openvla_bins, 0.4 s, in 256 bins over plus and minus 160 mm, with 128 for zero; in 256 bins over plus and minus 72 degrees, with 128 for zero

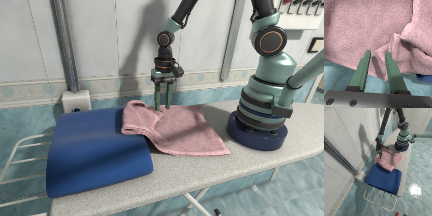R 2 -5 687, -4 88 47, -91 16 -38, 30. Camera 1244, 5 -88 -47

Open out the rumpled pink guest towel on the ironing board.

128 137 132 130 121 131 96
